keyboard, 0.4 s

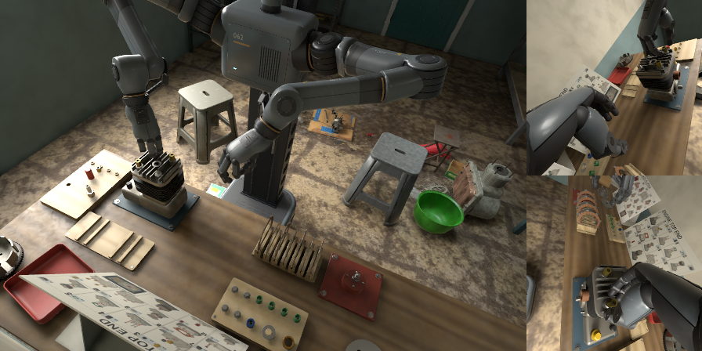R -266 634 694, -10 98 19, 42 22 -88, 22, tips 16 28 124, 25 66 125, 6 66 124, -13 40 67. L -10 589 569, 0 100 0, 87 0 50, 47, tips 17 -15 124, 26 -78 125, 6 -78 125, -13 -40 66. Base. Camera 832, 7 72 69, 100 -9 0

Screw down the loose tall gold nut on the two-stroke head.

R> a1 r1 w1 q39 l1 x1
